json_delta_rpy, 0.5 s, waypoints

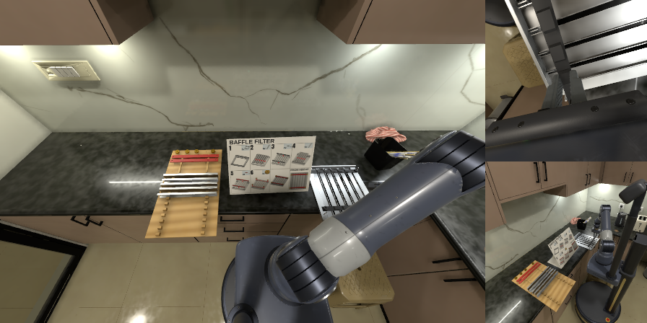R 321 -449 76, 0 0 -100, 100 3 0, 15. Base. Head 0 52. Camera 16 152 787, 62 0 -78, 0 -100 0

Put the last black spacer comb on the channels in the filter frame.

{"arm": {"position": {"x": -16.2, "y": -4.7, "z": -3.9}, "rotation": {"roll": 0.1, "pitch": 0.0, "yaw": -0.5}, "grip": 0.00}, "base": {"forward": 0.2, "left": 0.0, "turn_left": 0.0}, "head": {"pan": 0.0, "tilt": -0.1}}
